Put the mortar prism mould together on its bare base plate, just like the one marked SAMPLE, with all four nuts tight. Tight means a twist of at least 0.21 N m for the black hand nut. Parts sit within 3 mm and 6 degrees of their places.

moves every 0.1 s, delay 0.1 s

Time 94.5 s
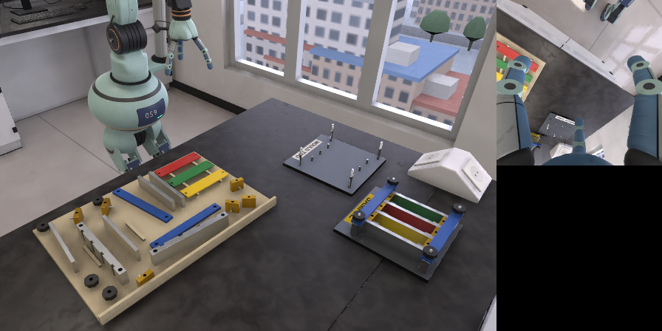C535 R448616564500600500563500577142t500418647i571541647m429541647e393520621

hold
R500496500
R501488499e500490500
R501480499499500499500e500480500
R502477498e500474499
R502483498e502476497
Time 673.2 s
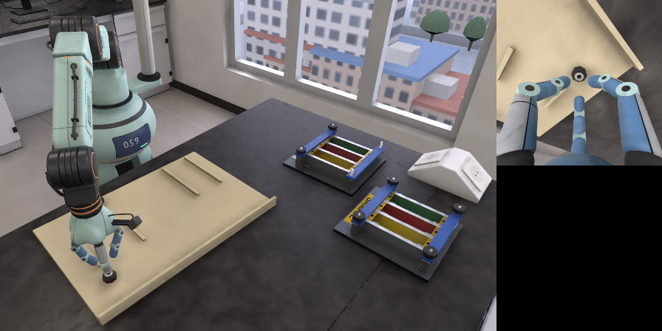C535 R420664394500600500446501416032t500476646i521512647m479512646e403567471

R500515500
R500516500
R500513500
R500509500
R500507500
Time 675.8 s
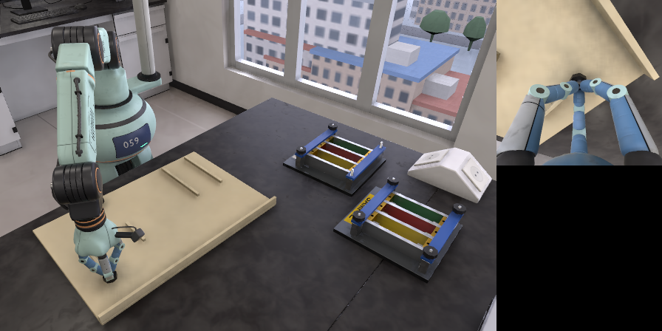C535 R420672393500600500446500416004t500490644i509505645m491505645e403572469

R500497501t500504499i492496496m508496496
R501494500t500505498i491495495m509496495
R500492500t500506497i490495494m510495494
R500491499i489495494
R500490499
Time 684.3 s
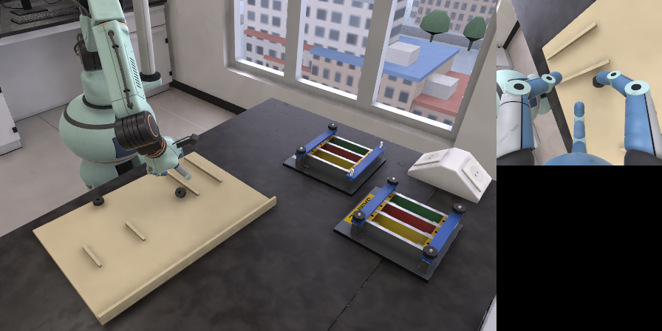C535 R450653467514582555483557419058t500463646i532519647m468519646e414545489

R498499500477483503500
R499499500477483502500
R499500500478484501500
R498500500479485499500
R498500501482487499500
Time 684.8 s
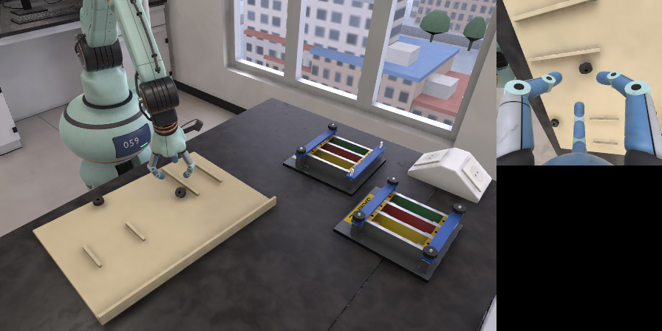C535 R449654465499598517511517402058t500463646i532519647m468519646e417532504

R498501501487490499500
R499502500492494499500
hold
R500500500
hold
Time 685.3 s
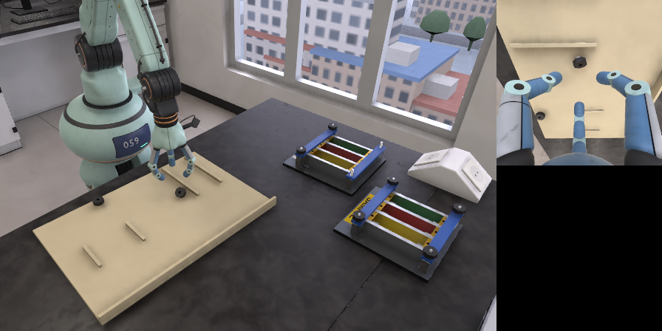C535 R448654465500600500523500403058t500463646i532519647m468519646e415527511

hold
R501504502500498500500
R503510503500495500500
R505515505500493500500
R506519507500491500500
R507521507500490500500
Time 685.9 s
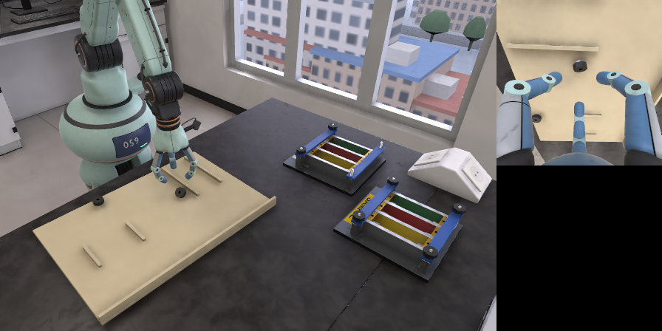C535 R449658466500600500529500404058t500463646i532519647m468519646e417528510

R507521507500489500500
R506519507500490500500
R505515506500493500500
R504512505500496500500
R503509505
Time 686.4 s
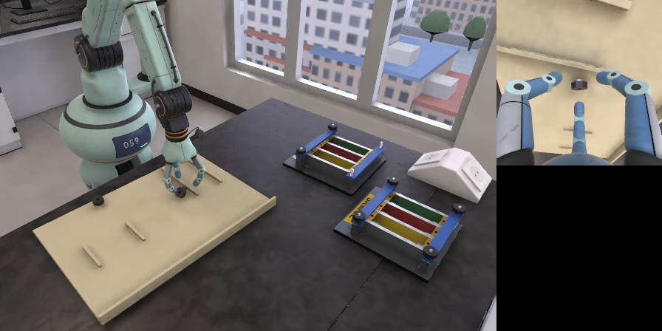C535 R453668470499600500546501411058t500463646i532519647m468519646e423534507

R503505505
R503503506
R503501506
R503500506
R504500505
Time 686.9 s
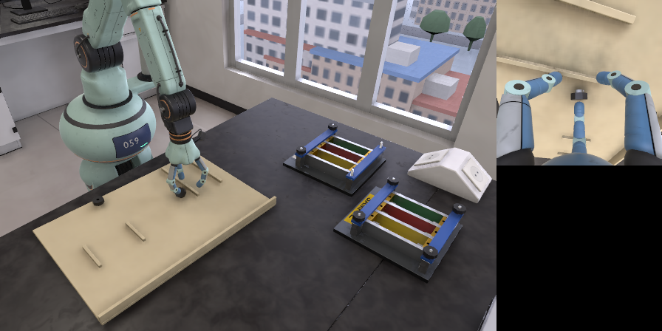C535 R455671473499600500547501412058t500463646i532519647m468519646e425535507

R504500505
R503500504
R501499503
R499496500
R498493497t500504500i497498499m504498500
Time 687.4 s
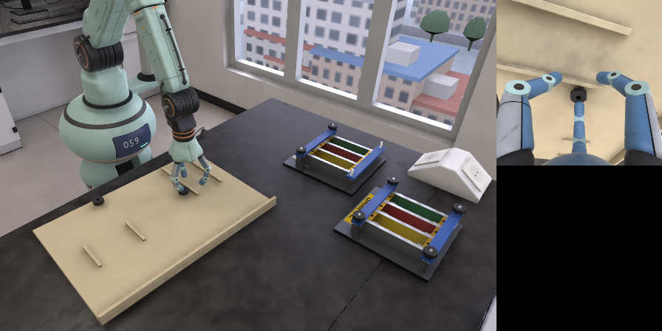C535 R456671475499600500547501412058t500463646i532519647m468519646e426535508

R496494493t500503500i495497499
R495497491t500504500i496497500
R494499490t500504500i496498500m504498500
R494500491i498498499
R495500493t500506499i493496498m508495498
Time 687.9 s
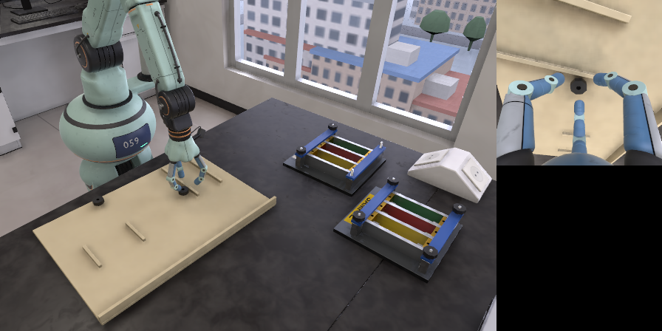C535 R454669472499600500547501412049t500468646i528516647m472517646e424534508

R497500495t500501500i499499500m501499500
Rt500504499i494497499m505497499
Rt500499500i502501501m498501501
Rt500503499i497498499m504498499
Rt500498501i502501501m498501501
R500500500500502500500t500502500i497498500m503498500
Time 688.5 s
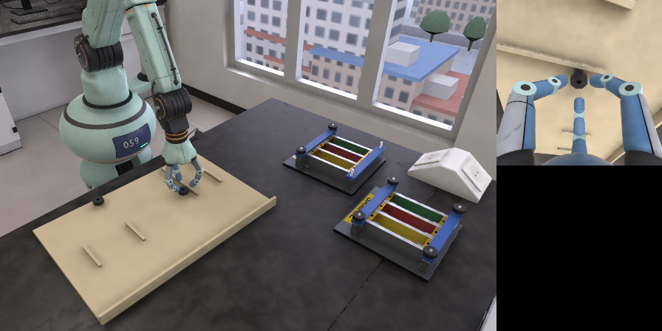C535 R452669469499600500547501412038t500472646i523513646m477513646e423534506

R499504500500514500500t500505499i493496498m507496498
R499507500500525499500t500500501i501501501m499501501
R499509500500519499500t500498501m496502501
R499510500
R500509500
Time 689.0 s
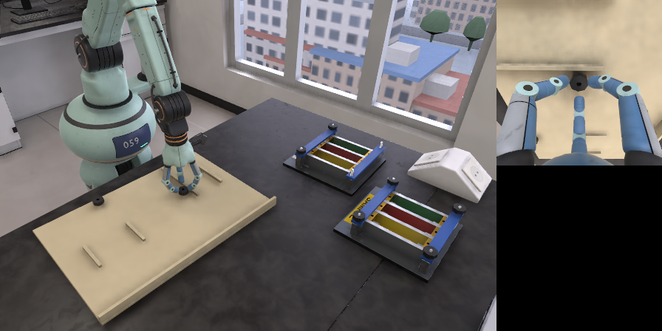C535 R452671469500600500524500403035t500473647i522513646m478513646e424535505

R500506500
R500504500
R500503500t500505500i496497500m504498500
R500502500
Rt500505500i495497500m504498500
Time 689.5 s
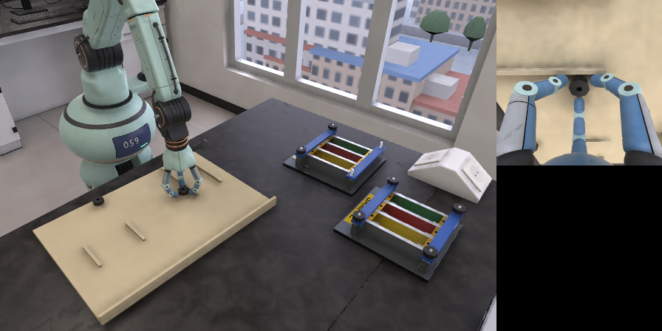C535 R452674469500600500523500403038t500473647i523513647m476514647e425537504

Rt500505500i495497500m504498500
Rt500505500i495497500m504498500
Rt500500499i500500499m504497500
Rt500503499i496497498m503498499
Rt500508497i490494495m508495496
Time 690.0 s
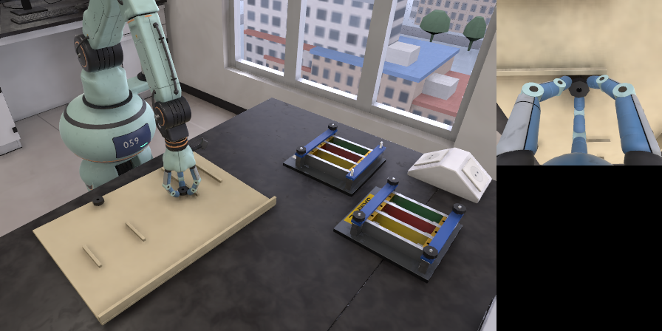C535 R452675469500600500523500403028t500478647i519511648m481511647e425537503

Rt500510496i488493495m509495495
hold
hold
Rt500508497i490493495
hold
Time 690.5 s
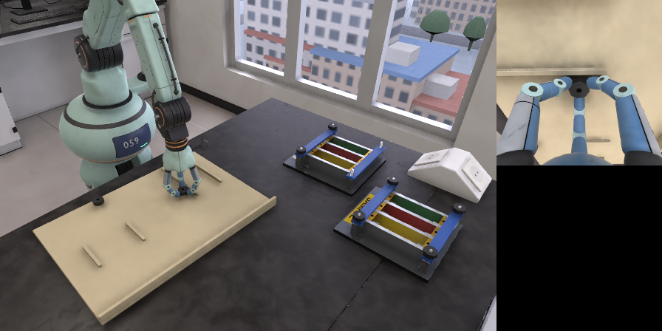C535 R452675469500600500523500403026t500479646i517511647m482511646e425537503

hold
R500499500
R500497500
R500495500
R500493500
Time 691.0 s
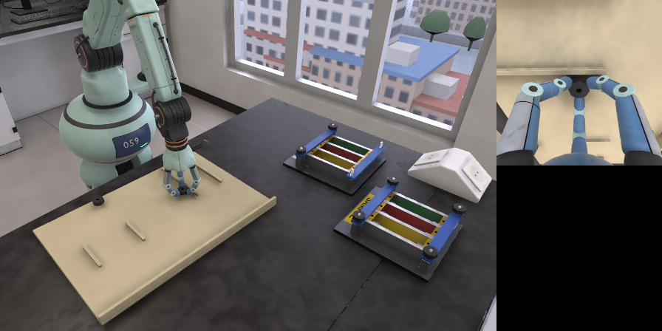C535 R452674469500600500523500403026t500479647i518511647m482511646e425537504

R500492500
R500491500
R500491500
R500492500i491492495
R500495500
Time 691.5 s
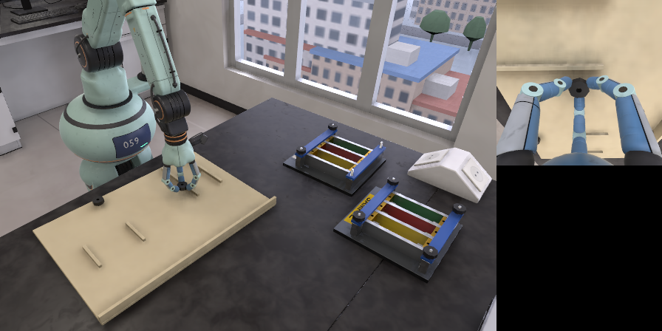C535 R452670469500600500523500403026t500479647i518511647m482511646e423534506

hold
hold
R500492500
R499483499500499501500
R496474495500495500500
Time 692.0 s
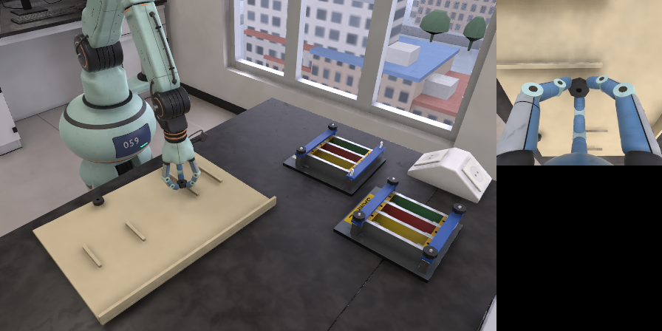C535 R452667469500600500523500403026t500479647i518510647m482511646e422533507

R493470489500489500500
R487471478500479500500
R482476468500470500500
R479483464500467501500t500510495i488492494m510493495
R478490464500466501500t500512495i487491493m511492494
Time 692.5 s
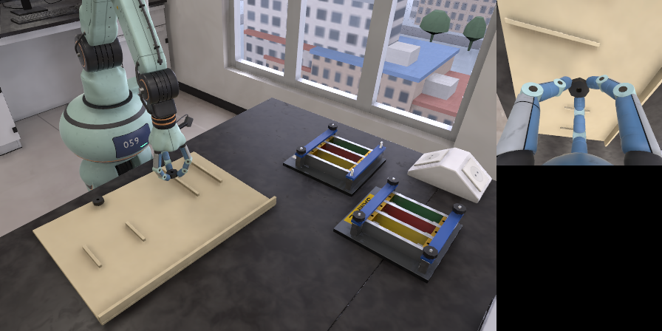C535 R447653460501600500552500414026t500479647i518510647m482511646e414527510

R479494464500465501500m512492494
R479496463500465500500i487490493
R479499464500466500500
R478500464499466500500
R478500464499465500500
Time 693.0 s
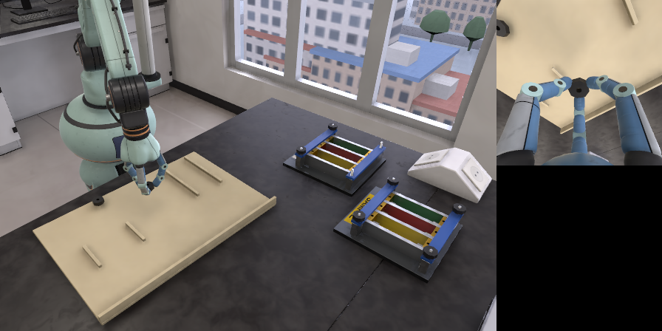C535 R435649440500600501593500463025t500479647i518510646m482510646e409531500

R479500464499466501500
R479500464499465501500
R478500464500465500500
R478500464500466500500
R478501464499466500500
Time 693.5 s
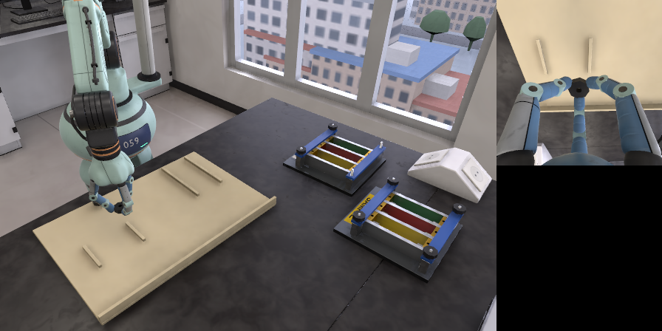C535 R423649420500600502596500528025t500479647i518510646m482510646e404539489

R479501463499465500500
R479500464499465500500
R479500464499465500500
R479500465499466500500
R481501468499469500500
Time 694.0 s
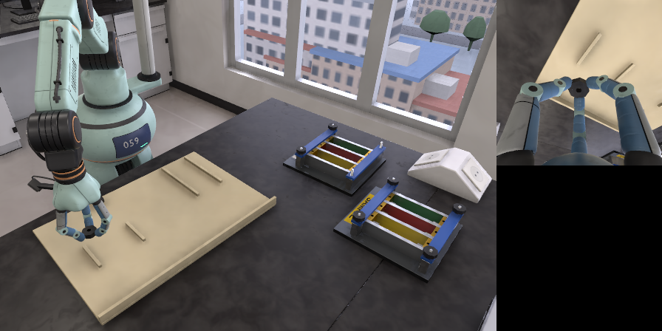C535 R411649400500600501559499581025t500479647i518510646m482510646e398552478

R483502473499474500500
R487503479499480500500
R492503486500487500500
R496502493500493500500
Rt500509497i491492496m507494497
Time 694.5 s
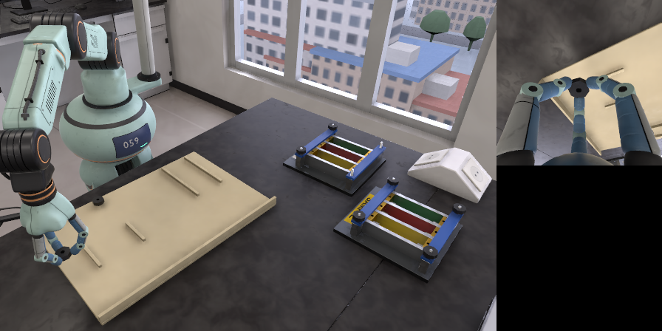C535 R403650387500600501518499598025t500479647i518510646m482510646e394566470

hold
Rt500509496
hold
hold
B500502500
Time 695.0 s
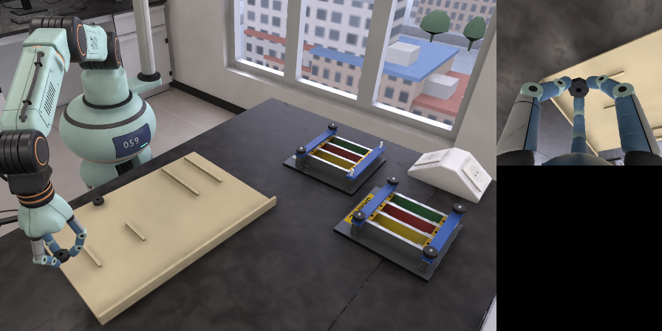C535 R403650386500600501517499599026t500479647i518510647m482510646e394567470

B500504500
B500506500
B500507500
B500509500
B500510500
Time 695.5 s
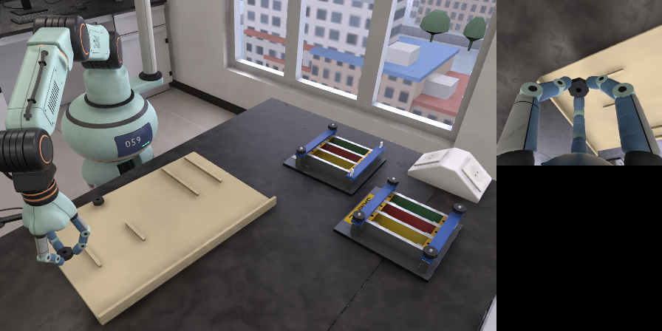C535 R404650388500600501517499599026t500479647i518510647m482510646e395567471

B500512500
B500513500
B500515500
B500516500
B500518500
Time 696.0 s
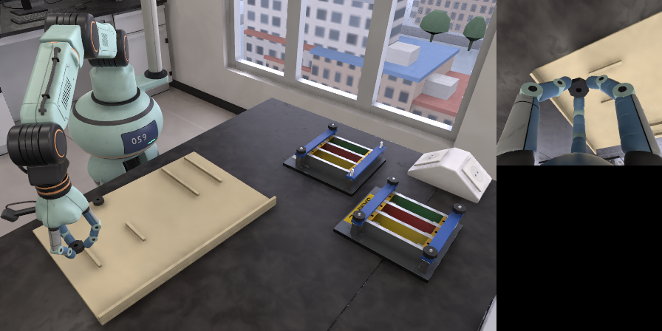C535 R409650393500600501517499599026t500479647i518510647m482510646e400567476

B499519500
B499520500
R500499500 B500521500
B500523500
B500525500
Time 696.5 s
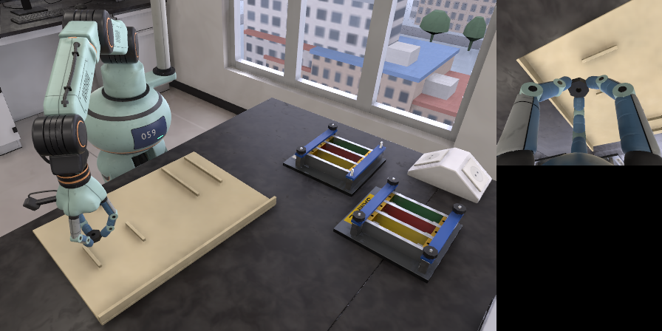C535 R416650401500600501517499599026t500479647i518510647m482510646e407567484

B500526500
B500527500
B500528500
B500529501
B499530501
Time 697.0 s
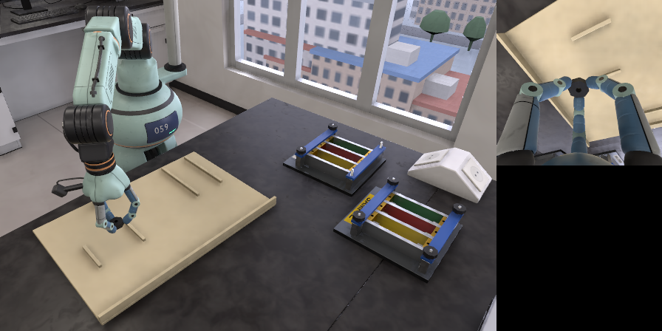C535 R426650412500600501517499599026t500479647i518510647m482510646e417567495

B499531500
B500533500
B500534500
B500534500
B500535500
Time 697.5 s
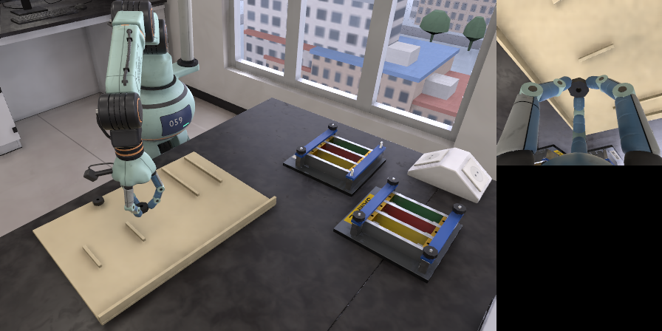C535 R437650425500600501516499599026t500479647i518510647m482510646e428567508

B500536500
B499536500
B499537500
B500538500
B500538500
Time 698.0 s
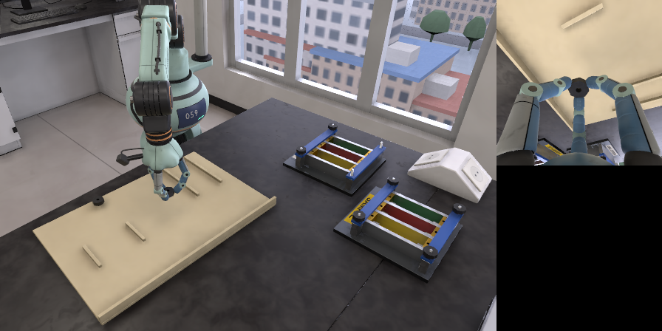C535 R451650440500600501516499599026t500479647i518510647m482510646e442567523

B500539500
B500540500
B499540500
B499540500
B500541500
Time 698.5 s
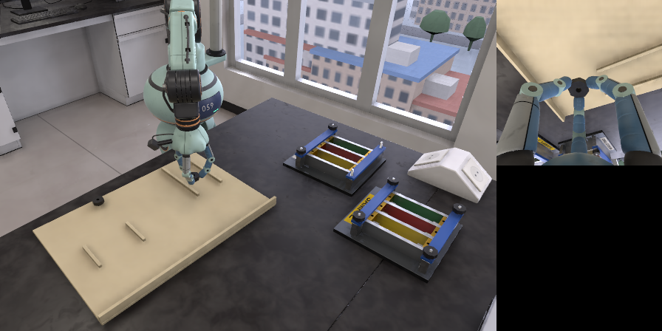C535 R465650456500600501516499599026t500479647i518510647m482510646e456567539

B500540501
B500540501
B499541500
B499541500
B500541500
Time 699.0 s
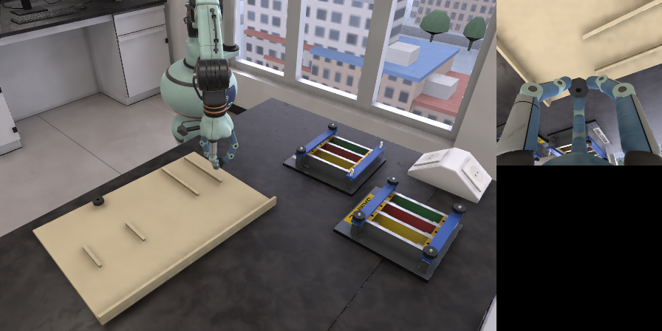C535 R480650472500600501516499599026t500479647i518510647m482510646e471567556

B500541500
B500540500
Rt500510496m506495497 B500540500
B500539500
B499539500
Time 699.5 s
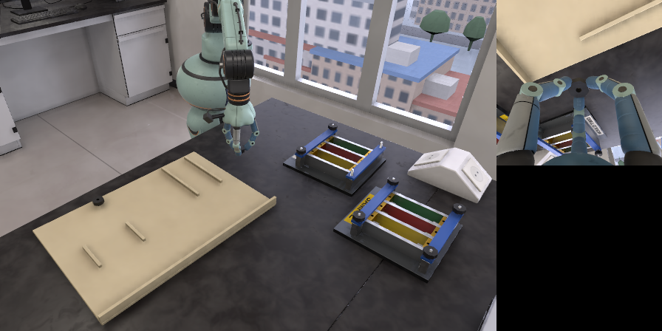C535 R495650489500600501516499599026t500479647i518510647m482510646e486567572

B499540500
B500539500
B500538500
B500537500
B499537500
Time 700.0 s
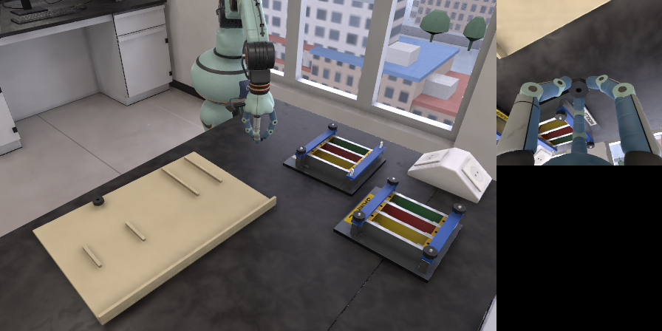C535 R510650505500600501516499599026t500479647i518510647m482510646e500567588

B499536500
B500535501
B500534501
R500501499 B500534500
B500532500
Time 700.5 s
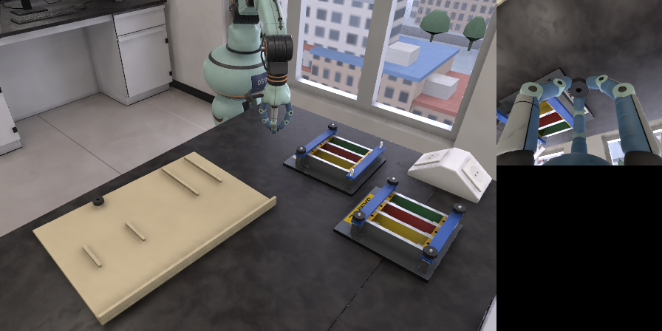C535 R523650520500600501516499599026t500479647i518510647m482510646e513567603

B500532500
B499530500
B499529500
B500529500
B500527500
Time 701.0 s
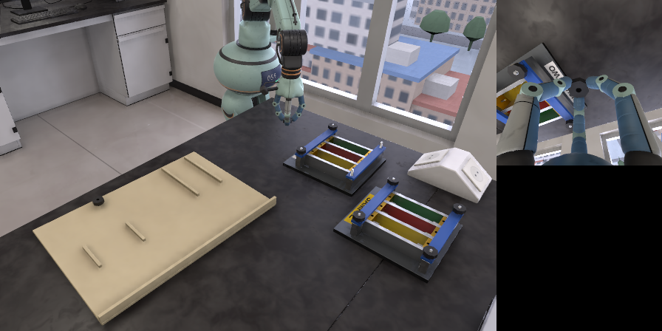C535 R534650533500600501516499599026t500479647i518510647m482510646e525567616

B500526500
B500525500
B500524500
B500522500
B500520500
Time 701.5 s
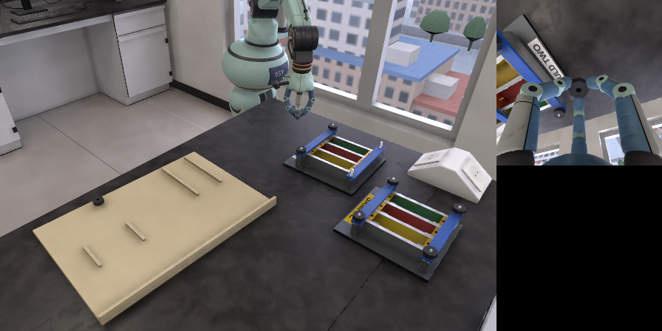C535 R544650544500600501516499599026t500479647i518510647m482510646e534567627

B500519500
B499518500
B499517500
B500516500
B500514500
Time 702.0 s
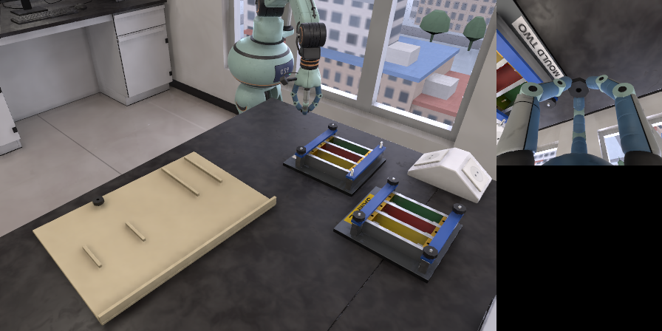C535 R551650552500600501516499599026t500479647i518510647m482510646e541567635

B500512500
B500510500
Ri491491495 B500509500
B500507500
B500506500
